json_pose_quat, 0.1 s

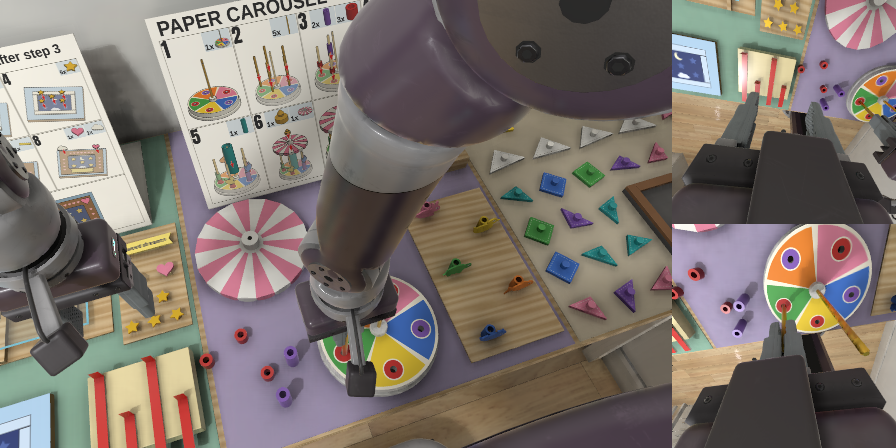R 320 44 920, 1 0 -100, 0 -100 0, 7. L 380 275 1023, 0 -1 -100, 0 -100 1, 60. Base. Camera 149 109 1469, 49 -16 -86, -31 -95 0
{"right": {"position": [0.320, 0.044, 0.920], "rotation": [0.001, 1.000, -0.001, 0.005], "gripper": 0.007}, "left": {"position": [0.380, 0.275, 1.023], "rotation": [0.003, 1.000, 0.000, 0.001], "gripper": 0.060}, "base": [0.000, 0.000, 0.000]}

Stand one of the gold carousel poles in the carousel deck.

{"right": {"position": [0.320, 0.044, 0.915], "rotation": [0.001, 1.000, 0.000, 0.004], "gripper": 0.000}, "left": {"position": [0.380, 0.274, 1.023]}}
